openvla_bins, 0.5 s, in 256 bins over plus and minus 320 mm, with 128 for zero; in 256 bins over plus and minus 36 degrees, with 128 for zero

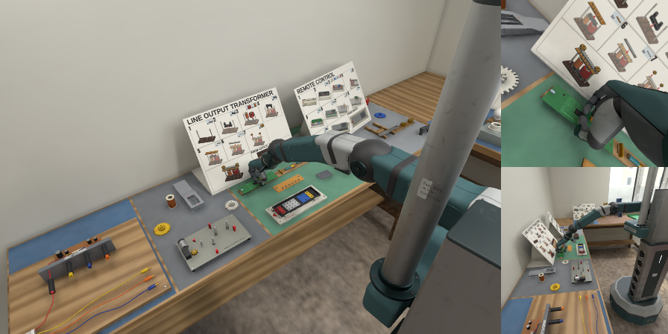R 28 62 1186, 5 80 60, -55 -48 68, 0, tips 17 35 106, 19 56 107, 6 43 72. Base. Camera 785, -6 -79 -61

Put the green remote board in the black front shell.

127 123 124 128 128 128 0 128 128 128 128 127 128 128 128 126 128 128 128
